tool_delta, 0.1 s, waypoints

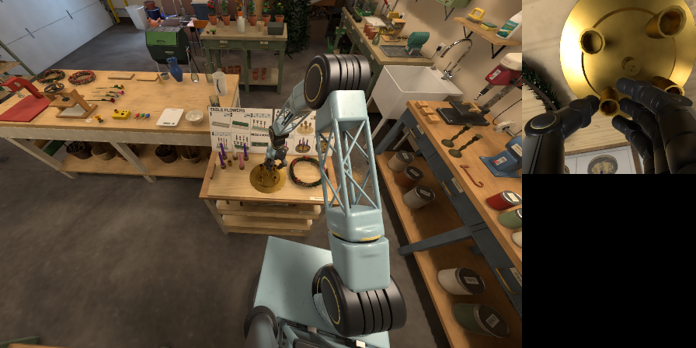R 88 881 663, 0 100 0, -94 0 33, 25, tips 0 -25 177, 30 18 178, 0 24 179, -30 16 178. Camera 965, 0 83 56, 100 0 0

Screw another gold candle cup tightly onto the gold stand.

R500500502500500516485t500508497i500498499m500492498r500499500
